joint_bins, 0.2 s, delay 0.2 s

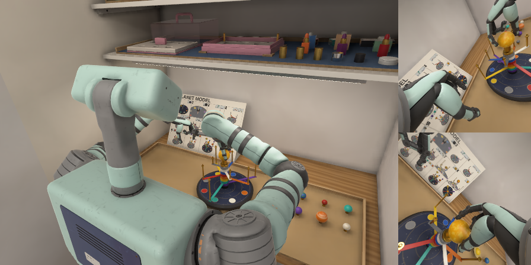R joints 80 21 -54 95 85 -125 119, 505 40 196, 0 0 -100, 100 0 0, 20, tips -6 15 104, 31 59 105, 5 37 60. L joints 47 51 -14 98 102 -101 40, 531 236 196, -8 -15 -98, -87 50 0, 32, tips 13 -9 105, 13 -69 105, 5 -36 63. Torso joints 299. Base. Camera -220 -345 737, 72 50 -48, 54 -84 -6

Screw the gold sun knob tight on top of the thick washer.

128 128 128 128 128 128 128 11 129 127 127 127 129 127 128 128 128 128 128 128 128 128 128 128 100 128 128 128 128 128 128 128 128 128 128 128 128 128
